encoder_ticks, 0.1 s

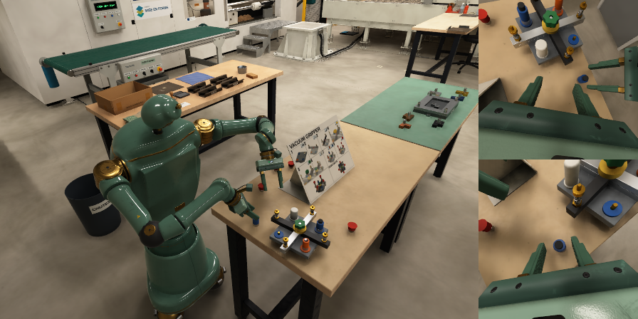R joints 80 7 -73 96 -149 82 0, 509 136 73, 31 55 -78, 87 -50 0, 50. L joints 83 68 -60 122 -125 85 -5, 519 253 147, 47 -31 -82, -55 -83 0, 60. Torso joints 257. Base. Camera 1145 -553 953, -60 59 -55, 72 69 -5
2958,2130,1213,3146,350,2982,2052,50,2996,2822,1361,3438,630,3016,1990,60,257,0,0,2048

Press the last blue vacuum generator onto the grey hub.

2930,2117,1200,3118,334,2948,2053,50,2996,2822,1362,3438,630,3016,1990,60,257,0,0,2048
